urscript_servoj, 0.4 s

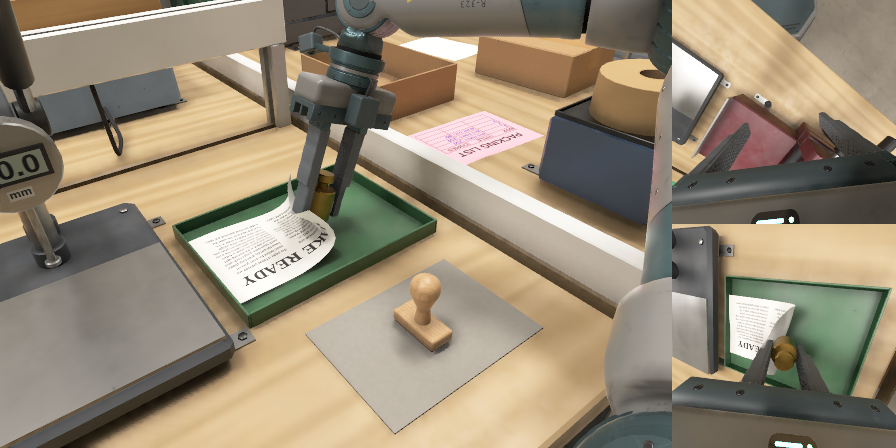R joints 43 119 -49 97 -51 76 26, 347 -675 45, 25 27 -93, -65 -67 -37, 40. L joints 124 -19 -121 13 138 -112 33, 678 -80 245, 0 0 -100, 0 100 0, 128. Torso joints 518. Camera 213 -121 409, 16 -81 -57, -99 -17 -3
servoj([0.7542, 2.0701, -0.8501, 1.6972, -0.8860, 1.3185, 0.4607]) # right
rq_move(174) # right
servoj([2.1569, -0.3347, -2.1129, 0.2350, 2.4122, -1.9514, 0.5806]) # left
rq_move(0) # left
set_torso([0.518])

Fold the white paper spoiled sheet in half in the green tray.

servoj([0.8115, 2.0677, -0.9052, 1.6789, -0.8292, 1.3054, 0.4136]) # right
rq_move(204) # right
servoj([2.1609, -0.3280, -2.1112, 0.2523, 2.4139, -1.9439, 0.5871]) # left
